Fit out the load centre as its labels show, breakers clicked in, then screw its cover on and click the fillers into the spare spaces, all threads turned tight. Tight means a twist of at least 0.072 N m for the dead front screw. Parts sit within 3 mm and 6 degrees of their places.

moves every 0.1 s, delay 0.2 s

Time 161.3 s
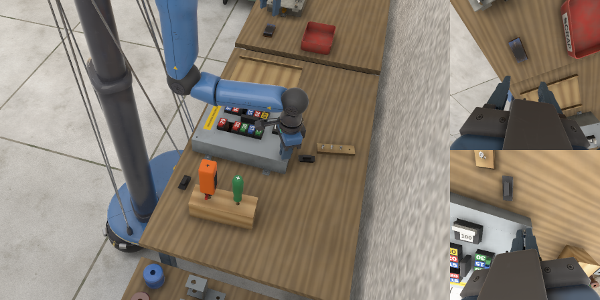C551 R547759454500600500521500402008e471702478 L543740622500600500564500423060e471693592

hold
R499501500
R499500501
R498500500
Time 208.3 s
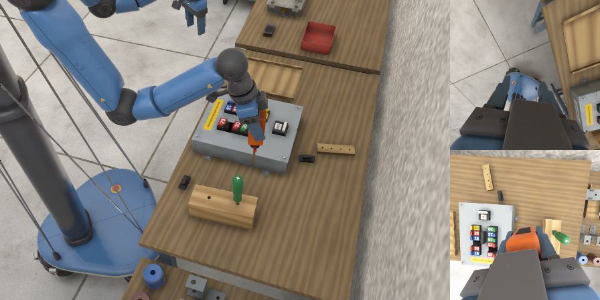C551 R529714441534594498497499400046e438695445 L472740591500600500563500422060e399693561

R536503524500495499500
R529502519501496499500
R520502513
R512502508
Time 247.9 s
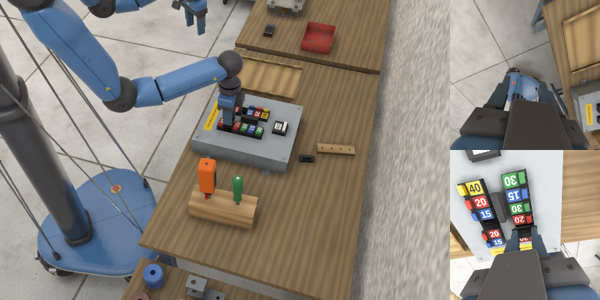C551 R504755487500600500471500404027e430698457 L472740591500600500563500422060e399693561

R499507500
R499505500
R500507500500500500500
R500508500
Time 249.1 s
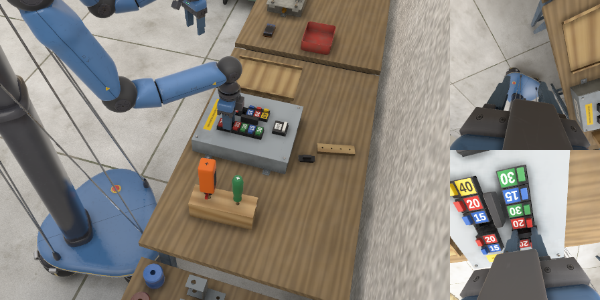C551 R503760487500600500471500404027e430698457 L472740591500600500563500422060e399693561

hold
hold
hold
hold
R501498500
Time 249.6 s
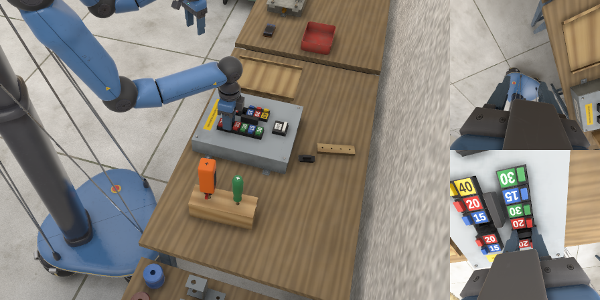C551 R503760487499600500471500404034e430698457 L472740591500600500563500422060e399693561

R501493500
R501492500500500499479
hold
hold
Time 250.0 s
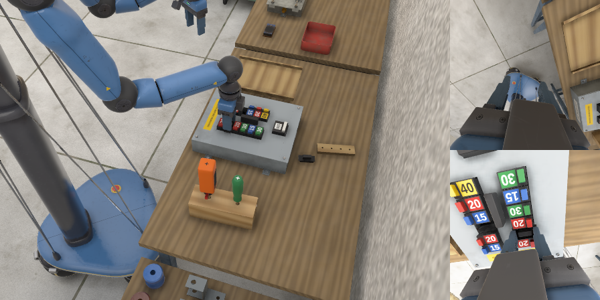C551 R504758487500600500471500404028e430698457 L472740591500600500563500422060e399693561

R499499500
R500501500
R500505500
R500508500
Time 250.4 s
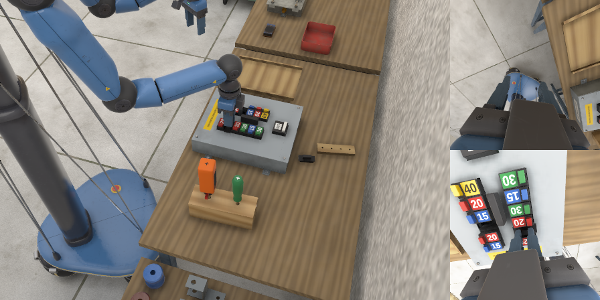C551 R504758487500600500471500404014e430698457 L472740591500600500563500422060e399693561

R500509500
R499511500
R499515500
R500517499
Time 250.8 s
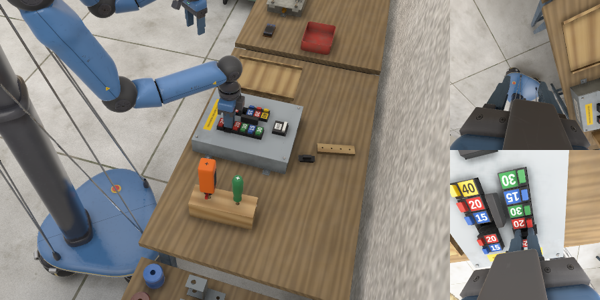C551 R504759487501600500471500404014e430697457 L471740591500600500563500422060e399693561

hold
hold
hold
hold
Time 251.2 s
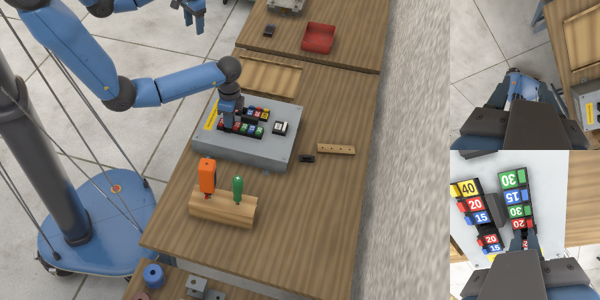C551 R504759487501600500471500404014e430697457 L471739591500600500563500422060e399693561

R499507500
R499498500
R499491500
R500484500
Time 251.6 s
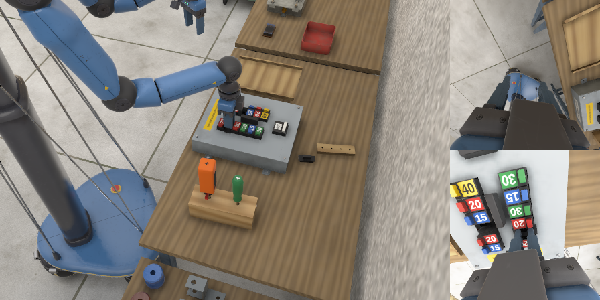C551 R504759487500600500471500404014e430698457 L471740591500600500563500422060e399694561

R498479500
R498477500
R499482500
R501489500
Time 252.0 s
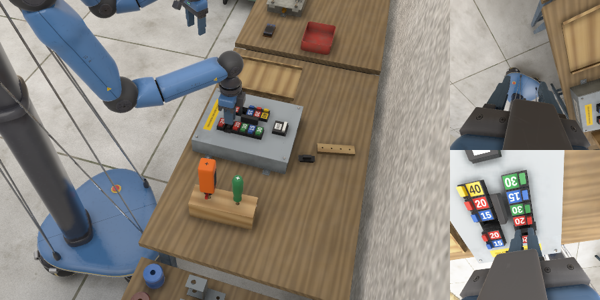C551 R504752487500600500471500404014e430698457 L472740591500600500563500422060e399693561

R501495500
hold
hold
hold
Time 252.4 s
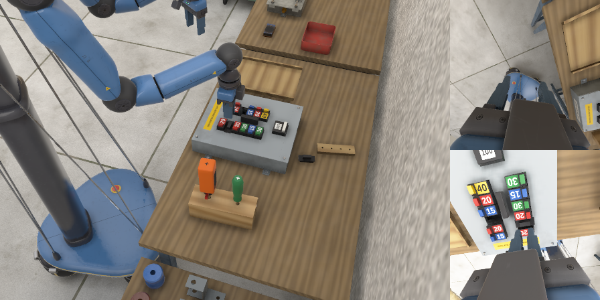C551 R504748487500600500471500404014e430698457 L472740591500600500563500422060e399693561

hold
hold
hold
R501501500
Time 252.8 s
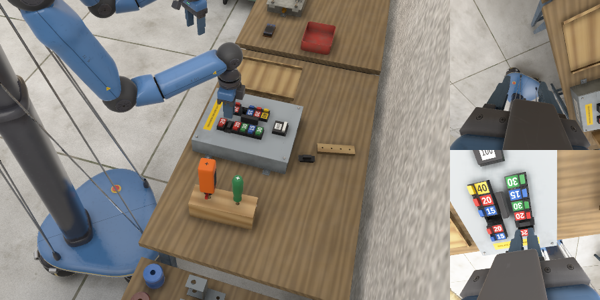C551 R504748487500600500471500404014e430698457 L472740591500600500563500422060e399693561

hold
hold
hold
B501500500
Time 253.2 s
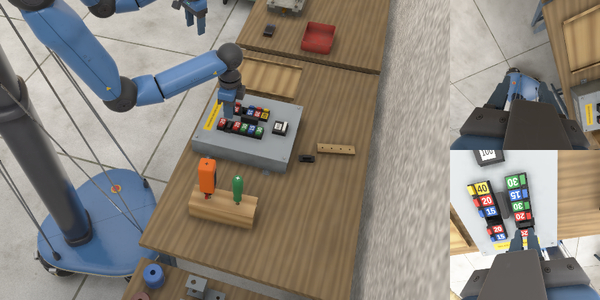C551 R504748487500600500471500404014e430698457 L472740591500600500563500422060e399693561

B505498500
B511495500
B518492500
B523489500
B527488500
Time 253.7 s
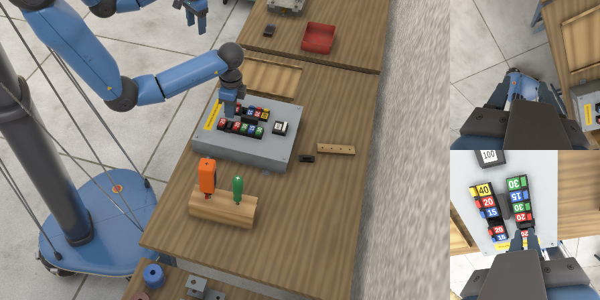C551 R506747487501600500471500404014e435698457 L474739591500600500563500422060e404693561

B529487501
B531486501
B531486500
B530487500
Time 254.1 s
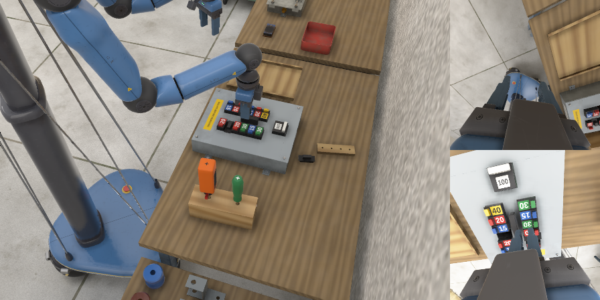C551 R521748486500600500471500404014e449698456 L489740590500600500563500422060e418693560

B528488500
B525489500
B521490500
B516492500
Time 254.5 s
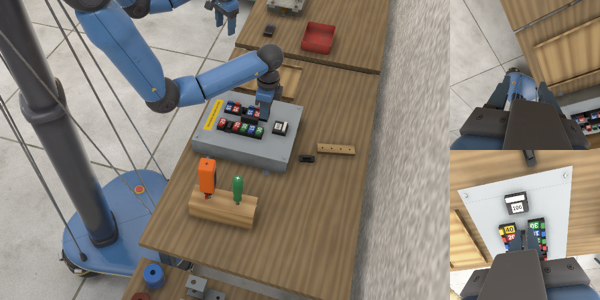C551 R535748486500600500471500404014e463698456 L503740590500600500563500422060e432693560

B511495500
hold
hold
hold
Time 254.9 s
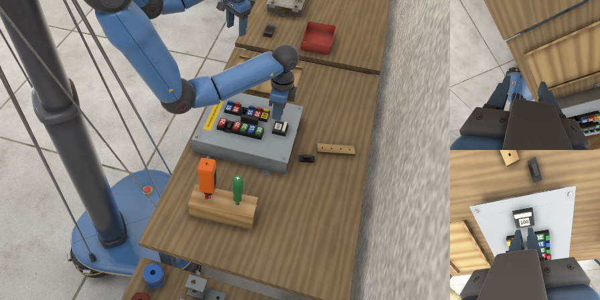C551 R543748486500600500471500404014e469698456 L511740590500600500563500422060e437693560

hold
hold
hold
R507497495500505500530
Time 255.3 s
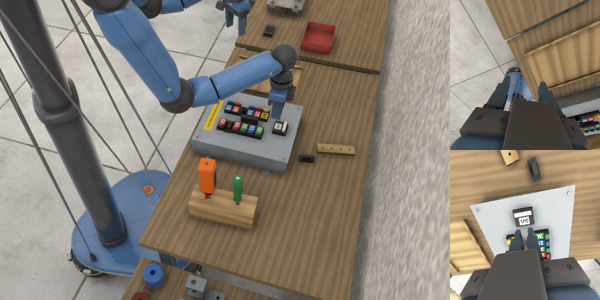C551 R542748486501600500471500404014e468698456 L509740590500600500563500423060e437693560

R512493489500511500500
R517492484500517500500
R523493479500522500500
R527495475500528500500
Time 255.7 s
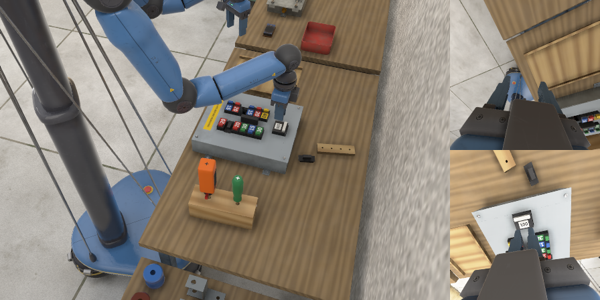C551 R546746482500600500460500408029e472696455 L510740590500600500563500422060e437693560

R530498473500532500500
R530504474500533500500
R528510476500532500500
R523520480500532499500
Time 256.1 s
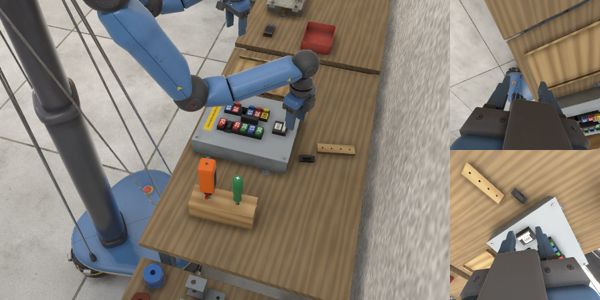C551 R558745472500600500424500435044e482692453 L510740590500600500563500422060e437693560

R517529485500532499500
R510533491500529500500
R505533495500525500500
R502528498500520499500
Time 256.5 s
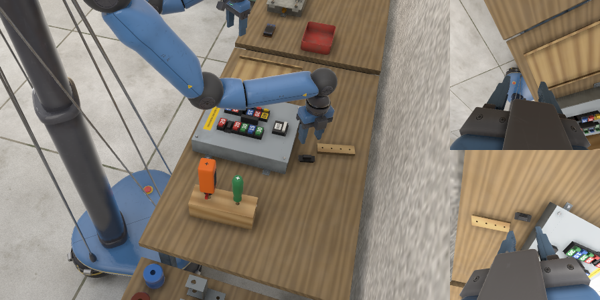C551 R568755464500600500402500478044e490688452 L510740590500600500563500422060e437693560

R501522499500514499500
R501512500500507499500
hold
R499499500500500500500
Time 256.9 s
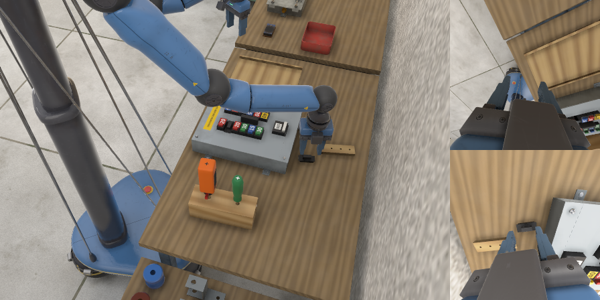C551 R569767463500600500400500505044e493686452 L510740590500600500563500422060e437693560

hold
hold
hold
R499502503
R498504506
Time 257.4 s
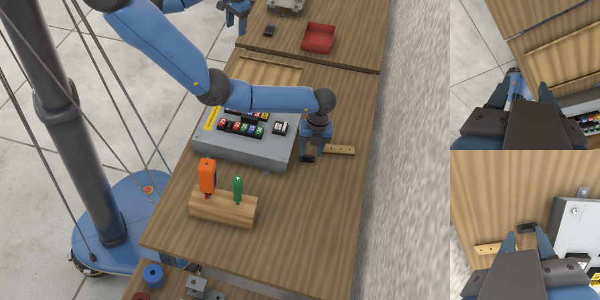C551 R569767463500600500400500506044e493686452 L510740590500600500563500422060e437693560

R498506506499501500500
R499509503
R500511502500500500500
R500512501
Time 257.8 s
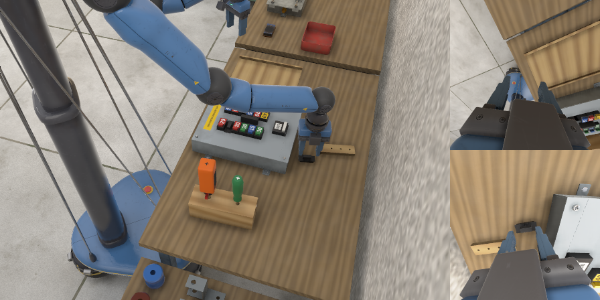C551 R568769465500600500400500507044e493686453 L510740590500600500563500422060e437693560

R500510500
R500507499500500500460
R500504500500500500460
R499501500500500500460
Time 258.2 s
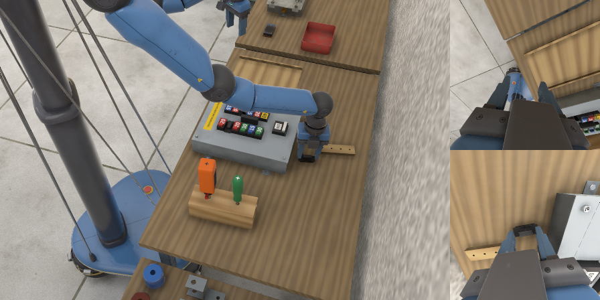C551 R568774465500600500400500507044e496684454 L510740590500600500563500422060e437693560

R500500500
hold
R500500500500500500469
hold
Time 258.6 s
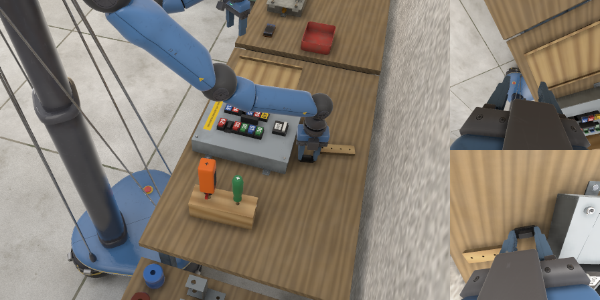C551 R568775465500600500400500507027e496683454 L510740590500600500563500422060e437693560

hold
hold
R499491500500498500500
R499482500500496500500
R497474502500493500500
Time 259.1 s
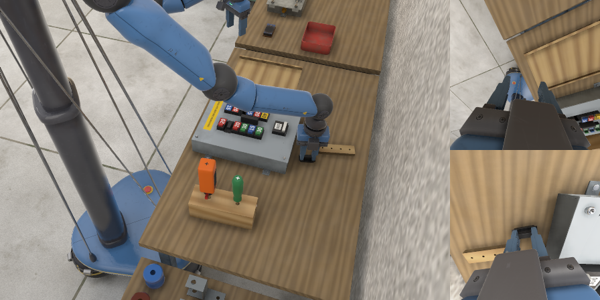C551 R568774465500600500400500506027e495684453 L510740590500600500563500422060e437693560

R495468504500488500500
R489463507500484500500
R483460512500481501500
R476464518500478501500
